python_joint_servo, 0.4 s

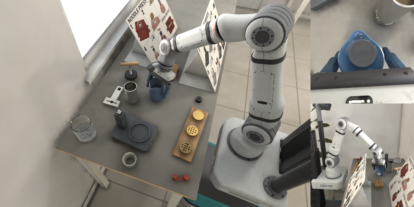R joints 16 16 115 26 50 78, 521 -55 53, 12 32 -94, 93 -37 0, 94. Torso joints 317. Base. Camera 312 505 794, 21 -54 -82, -93 -37 1
arm.servo_j([0.282, 0.285, 2.011, 0.459, 0.866, 1.363])
arm.gripper.move(0.094)
torso.move(0.317)
base.move(0.000, 0.000, 0.000)

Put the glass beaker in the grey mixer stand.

arm.servo_j([0.282, 0.273, 2.003, 0.452, 0.884, 1.375])
arm.gripper.move(0.102)
